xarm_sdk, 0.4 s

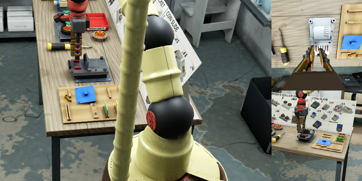R 749 -71 92, 1 0 -100, -95 32 -1, 18. Base. Camera -681 656 1113, 65 -48 -60, -53 -84 10
arm.set_servo_cartesian([749.3, -71.1, 91.9, -179.6, 0.1, -108.5])
arm.set_gripper_position(116)
base.move(0.0, 0.0, 0.0)

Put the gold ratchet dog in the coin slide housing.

arm.set_servo_cartesian([742.8, -67.1, 110.6, -180.4, -0.2, -104.8])
arm.set_gripper_position(112)
